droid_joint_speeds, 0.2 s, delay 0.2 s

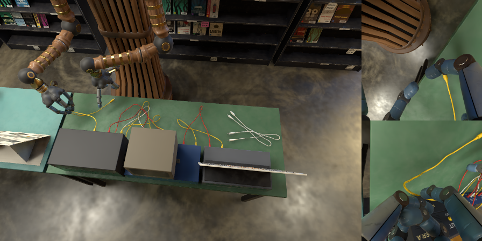R joints 6 -2 7 104 30 -93 -73, 571 -213 913, 22 45 -86, 38 77 50, 0, tips 0 17 154, 10 0 177, 0 -25 111, -11 0 177. L joints 44 25 -107 104 33 -102 -37, 366 -24 882, -18 5 -98, 27 96 0, 26, tips 0 22 162, 146 0 157, 0 -23 163, -146 0 157. Torso joints 588. Base. Camera 1104 538 2061, -41 -6 -91, -9 100 -3

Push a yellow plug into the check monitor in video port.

[0.00, 0.00, 0.00, 0.00, 0.00, 0.00, 0.00, 1.00, 0.000, 0.003, -0.012, 0.000, 0.000, 0.000, 0.000, 0.000, 0.000, 0.000, 0.000, 0.000, 0.07, -0.09, 0.03, -0.01, -0.08, -0.05, 0.26, 0.87, 0.000, 0.000, 0.000, 0.000, 0.000, 0.000, 0.000, 0.000, 0.000, 0.000, 0.000, 0.000, 0.000, 0.000, 0.000, 0.00]
